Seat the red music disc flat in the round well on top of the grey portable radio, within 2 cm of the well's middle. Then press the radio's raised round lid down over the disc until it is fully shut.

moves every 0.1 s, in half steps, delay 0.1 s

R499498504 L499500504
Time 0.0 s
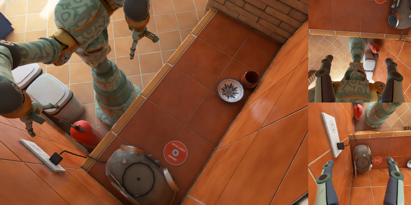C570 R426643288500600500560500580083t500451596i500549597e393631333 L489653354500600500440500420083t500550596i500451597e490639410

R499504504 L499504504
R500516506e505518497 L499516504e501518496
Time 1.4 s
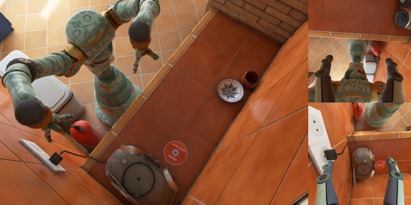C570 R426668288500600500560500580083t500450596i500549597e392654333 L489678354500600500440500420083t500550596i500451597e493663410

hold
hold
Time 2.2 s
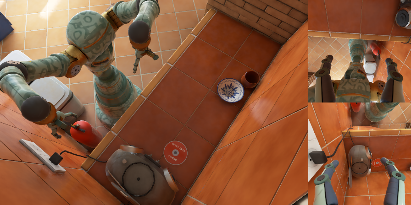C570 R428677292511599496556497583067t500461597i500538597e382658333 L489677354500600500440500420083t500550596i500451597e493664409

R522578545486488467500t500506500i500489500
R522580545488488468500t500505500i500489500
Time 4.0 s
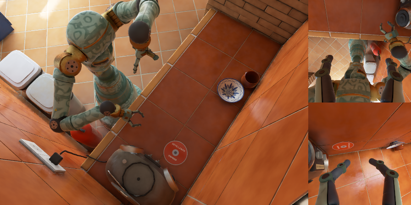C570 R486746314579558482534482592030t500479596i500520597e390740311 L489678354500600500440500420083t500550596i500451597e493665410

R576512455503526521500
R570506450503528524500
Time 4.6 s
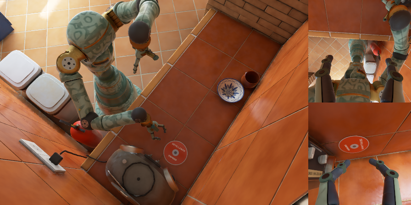C570 R509750297554576464563491577030t500479596i500520597e424740314 L489678354500600500440500420083t500550596i500451597e493665409

R545544460503522521500
R529544472501518514500
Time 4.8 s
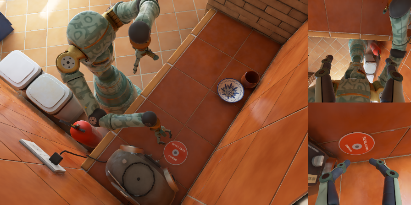C570 R515754292544581461570496571030t500479596i500520597e434737317 L489678354500600500440500420083t500550596i500451597e493665409

R516536485501512508500e537482519
R505518494
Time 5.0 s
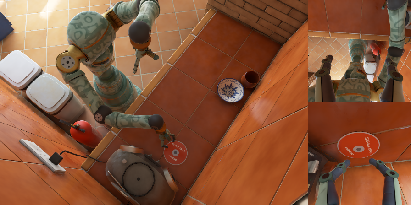C570 R517758289538583460574499568030t500479596i500520597e440735320 L489678354500600500440500420083t500550596i500451597e493665409

hold
hold
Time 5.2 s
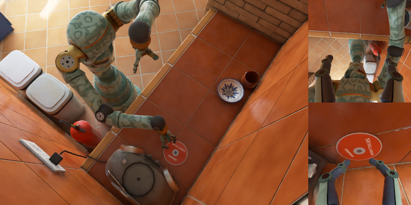C570 R518761288536584459575500566030t500479596i500520597e442733321 L489678354500600500440500420083t500550596i500451597e493664410

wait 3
R496498505
hold
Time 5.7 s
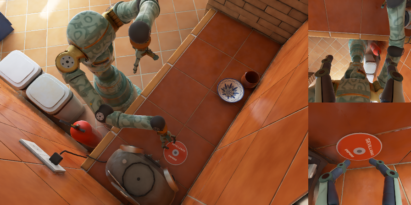C570 R518761288536584459575500566030t500479596i500520597e441734321 L489678354500600500440500420083t500550596i500451597e493664410

hold
hold
R501510498 Lt500491500i500512500
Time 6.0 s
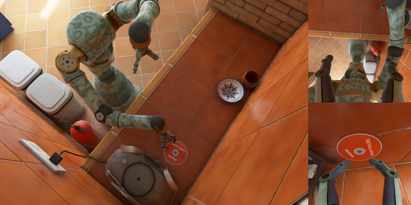C570 R518761289536584459575500566030t500479596i500520597e441734321 L489678354500600500440500420083t500550596i500451597e493664410

R504524495 Lt500488500
R507536492 Lt500489500i500511500
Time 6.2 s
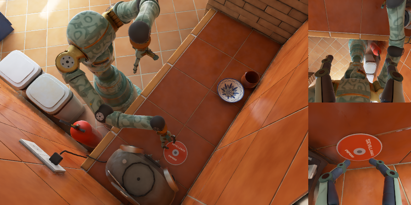C570 R518762288536584459575500566030t500479596i500520597e442734321 L489678354500600500440500420083t500548597i500453597e493664410

R507540492e516494512 Lt500491499i500510499
R503534497e515492507 Lt500493500i500511500
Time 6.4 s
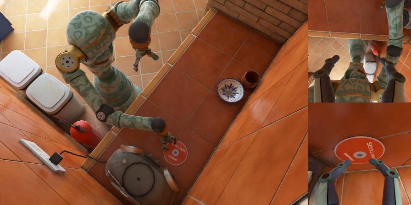C570 R519766287536584459575500566030t500479596i500520597e443735322 L489678354500600500440500420066t500539597i500462597e493664410

R500522500499500502500e513498509 Lt500494500i500511500
R499518504 Lt500495500i500505500
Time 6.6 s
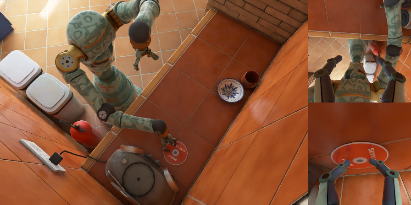C570 R520769286536584459575500566030t500479596i500520597e443734323 L489678354500600500440500420059t500535596i500466597e493664410

R498514506 Lt500494500i500505500
R490514518 Lt500493500
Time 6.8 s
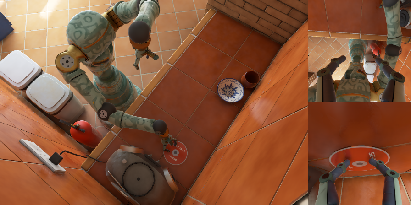C570 R520771286536584458575500566030t500479596i500520596e444734323 L489678354500600500440500420047t500531597i500473597e493664410

R484514534 Lt500501500i500507499
R478514547i500502501 Lt500489498i500523493
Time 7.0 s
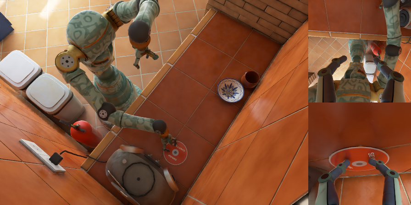C570 R520771287536583458575500566030t500478596i500519596e443735323 L489678354500600500440500420042t500527597i500474597e493664409

R476514558i500503501 Lt500494499i500508499
R475514566504496501500i500504502 Lt500498500i500495501
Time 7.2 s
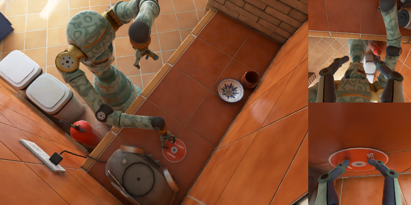C570 R518771292536583458575501566029t500478596i500518596e440737322 L489678354500600500440500420035t500526596i500481596e493664409

R475514568504494501500 Li500488503
R472514571503492503500t500502501i500505502
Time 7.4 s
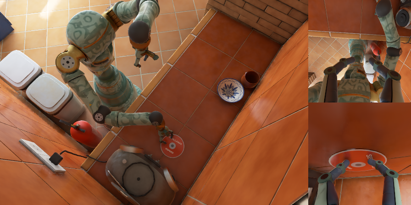C570 R516771298537583459574500567029t500478596i500518596e437740321 L489678354500600500440500420024t500521596i500486595e493665409

R471514576502490501500i500506502 Lt500501500
R469514579502488501500
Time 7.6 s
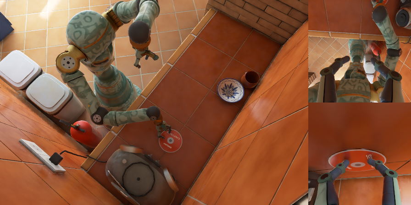C570 R513771305538583460572500569029t500478596i500518596e434742320 L489678354500600500440500420035t500524596i500478597e493665409

R466516579503486503500i500507502
R469516579503486503500t500503500
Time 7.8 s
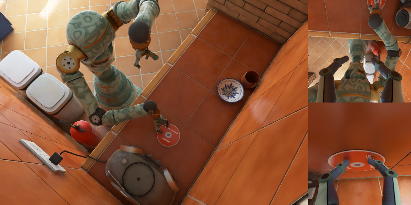C570 R510771312540583461569501572030t500478597i500518596e432744320 L489678354500600500440500420036t500524596i500477597e493665409

R469516579503488503500i500508502 L500502503
R466512579504488501500t500504500 L505516497497504497500
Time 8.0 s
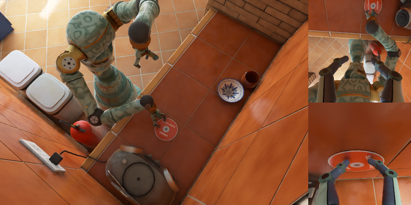C570 R508771318541583463566500575030t500478597i500518596e430746320 L489678354500600500440500420036t500524596i500477597e493665409

R464504575507488501500 L510536488495508496500e509504508
R460482564513490498500i500508501 L520562477492512493500e512504510
